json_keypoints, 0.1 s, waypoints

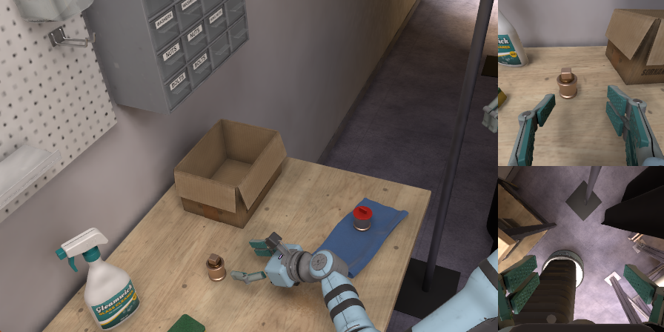R 553 -212 1054, 0 0 -100, 0 -100 0, 120. L 447 559 965, 71 55 -44, 63 -78 3, 78. Camera -279 694 1855, 75 -17 -64, -30 -95 -10
{"right": {"points": [552.6, -212.0, 1174.4, 552.6, -141.9, 1054.4, 552.6, -281.9, 1054.3]}, "left": {"points": [362.8, 493.3, 1018.5, 478.1, 521.4, 966.5, 416.7, 597.6, 963.8]}}

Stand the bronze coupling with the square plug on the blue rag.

{"right": {"points": [553.2, -211.9, 1174.4, 553.1, -142.0, 1054.4, 552.9, -282.0, 1054.4]}, "left": {"points": [364.1, 515.2, 1016.3, 479.9, 542.1, 964.7, 419.5, 619.1, 962.1]}}
